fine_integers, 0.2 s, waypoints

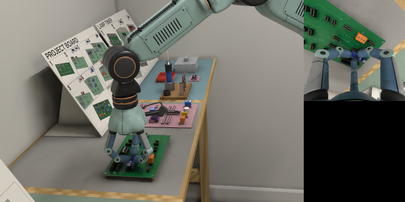R 559 216 879, 0 -2 -100, 11 99 -2, 19, tips 0 -17 132, 16 8 132, -15 8 132. Camera 397 1049 1354, 11 -93 -36, -99 -9 -8
55921,21613,87932,-1803,-31331,269,1865,0,-1693,13199,1573,842,13215,-1529,785,13235

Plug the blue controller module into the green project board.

55928,21618,87885,-1803,-31330,277,1911,0,-1793,13199,1673,842,13215,-1629,885,13235
